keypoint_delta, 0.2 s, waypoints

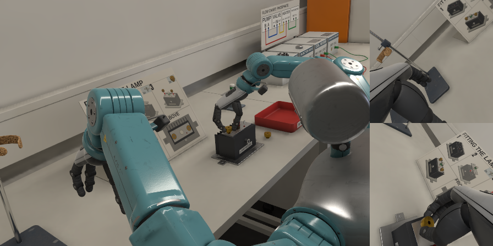R 95 492 1103, 1 100 0, -100 0 9, 16, tips 15 32 123, 24 63 125, 6 63 124. L -187 371 569, 0 100 0, 75 0 -66, 96, tips 15 12 123, 21 -106 124, 4 -106 125. Base. Camera 603, -4 39 92, 99 10 0

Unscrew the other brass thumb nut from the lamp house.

R500500500484500511515500489t500513496i499494498m500494498 L500500500 B500500500
